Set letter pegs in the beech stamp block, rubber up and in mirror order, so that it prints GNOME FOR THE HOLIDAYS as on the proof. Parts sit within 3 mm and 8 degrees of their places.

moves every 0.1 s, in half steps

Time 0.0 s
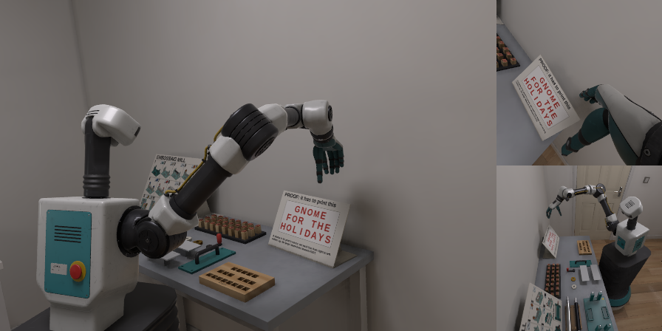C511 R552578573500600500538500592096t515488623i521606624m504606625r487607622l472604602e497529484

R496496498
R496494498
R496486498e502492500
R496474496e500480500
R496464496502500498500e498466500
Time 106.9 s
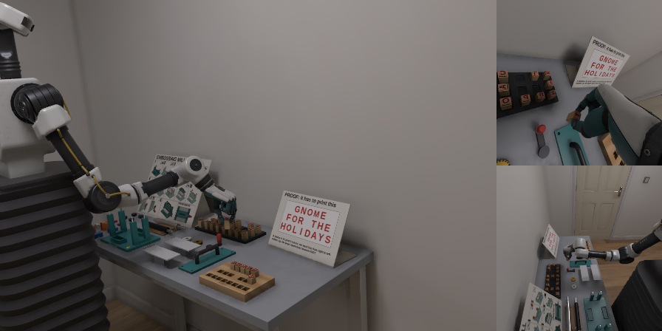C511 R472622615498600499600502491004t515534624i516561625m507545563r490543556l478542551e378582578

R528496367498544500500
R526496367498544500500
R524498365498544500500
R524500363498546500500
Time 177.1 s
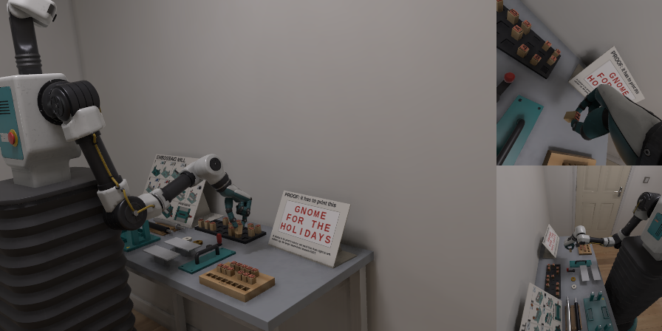C511 R483620594500596473585514551005t515533624i516560625m507545563r490542556l478542551e405587545

R516504364494580494500
R512504364494580494500
R508506364492580492500
R506506364492580492500
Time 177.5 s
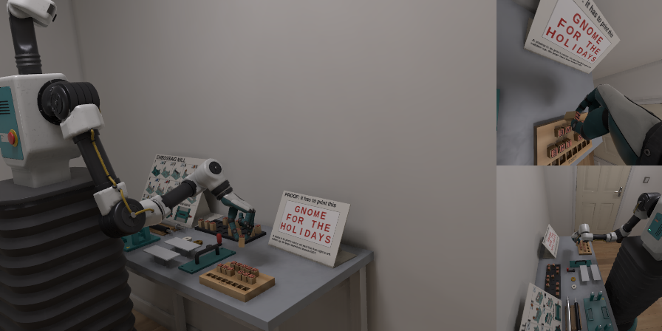C511 R486621568490596473599511499005t515533624i516560625m507545563r490542556l478542551e408585528

R504510364490578492500
R504512364488578492500
R506516364488576494500
R506518370488572494500
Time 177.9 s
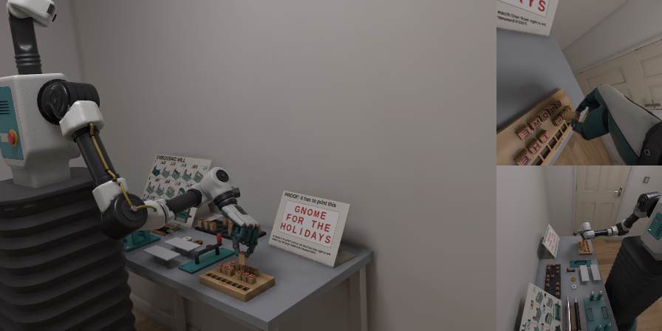C511 R486624542481595475586504450005t515533624i516560625m507545563r490542556l478542551e414579513

R505522396490558496500
R502526426492542498500
R501532462494522500500
R498538486
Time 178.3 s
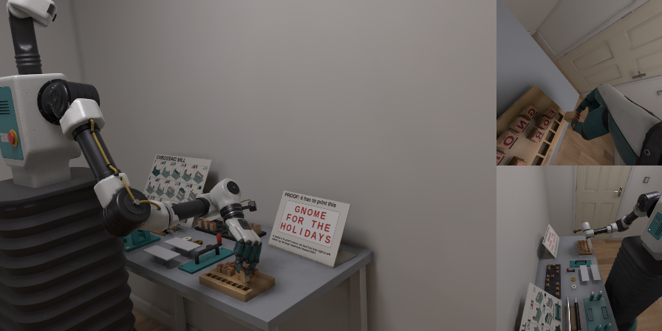C511 R487630528476594476571500430005t515533624i516560625m507545563r490542556l478542551e418575506

R498528502500502500500
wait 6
R500496502
hold
R502496502
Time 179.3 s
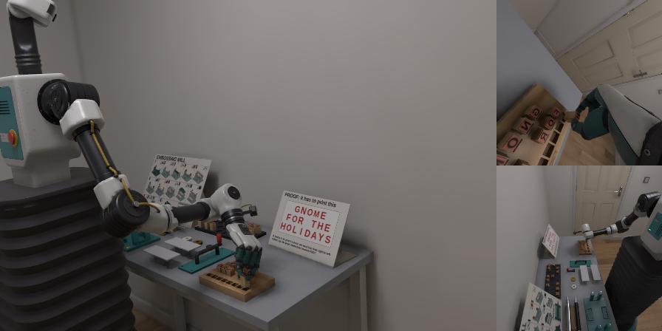C511 R487633529476594476571500430005t515533624i516560625m507545563r490542556l478542551e417576508

hold
hold
R498498502
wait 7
R498502508
